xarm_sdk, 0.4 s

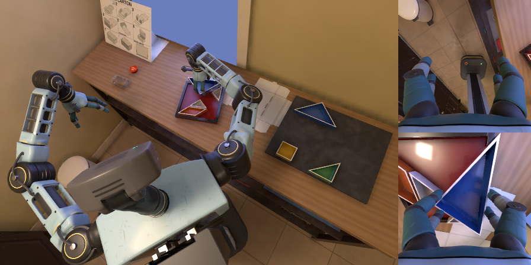R 562 -361 77, 0 0 -100, 73 -68 0, 73, tips 19 -44 131, 19 45 131, -19 45 131, -19 -46 131. L 560 149 269, 0 0 -100, 0 -100 0, 112, tips 19 66 131, 19 -66 131, -19 -66 131, -19 66 131. Base. Camera -87 -140 963, 43 -8 -90, -47 -87 -15
right.set_servo_cartesian([562.1, -360.6, 77.1, 180.0, 0.1, 46.9])
right.set_gripper_position(553)
right.move_thumb(19.0, -43.8, 130.7)
right.move_index(18.6, 45.0, 131.1)
right.move_middle(-18.6, 44.8, 130.8)
right.move_ring(-18.6, -46.3, 131.4)
left.set_servo_cartesian([559.5, 149.1, 268.8, -179.9, 0.1, 0.0])
left.set_gripper_position(850)
left.move_thumb(18.6, 66.1, 131.0)
left.move_index(18.6, -66.1, 131.0)
left.move_middle(-18.6, -66.1, 131.0)
left.move_ring(-18.6, 66.2, 131.0)
base.move(0.0, 0.0, 0.0)

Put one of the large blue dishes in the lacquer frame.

right.set_servo_cartesian([565.6, -355.9, 75.0, 179.6, 0.0, 48.0])
right.set_gripper_position(438)
right.move_thumb(17.6, -20.7, 127.7)
right.move_index(20.6, 9.0, 125.1)
right.move_middle(-16.6, 7.7, 123.9)
right.move_ring(-15.6, -12.3, 126.4)
left.set_servo_cartesian([559.4, 149.2, 268.8, -180.0, 0.1, 0.0])
base.move(0.1, 0.0, 0.0)
